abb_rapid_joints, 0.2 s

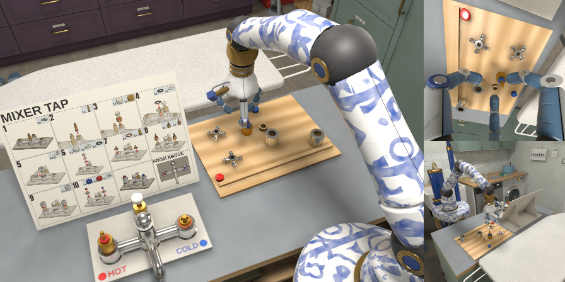R joints -21 38 -15 81 11 62 19, 582 109 119, -1 0 -100, 97 -24 -1, 46, tips 0 -31 133, 26 16 133, -26 16 133. Torso joints 532. Base. Camera -121 432 853, 64 -22 -73, -35 -94 -3
MoveAbsJ [-21.2,38.5,-14.6,81.4,10.7,61.9,18.6], vmax, fine, tool0;
g_MoveTo 45.7;
Set_thumb [0.0,-31.0,132.7];
Set_index [26.4,15.8,132.7];
Set_middle [-26.5,15.5,132.9];
Set_torso [532.0];
Set_base [0.0,0.0,0.0];

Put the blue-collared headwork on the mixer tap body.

MoveAbsJ [-16.2,43.1,-13.2,77.0,10.3,60.9,10.1], vmax, fine, tool0;
Set_thumb [0.0,-31.1,132.7];
Set_index [26.5,15.9,132.7];
Set_middle [-26.6,15.5,132.8];
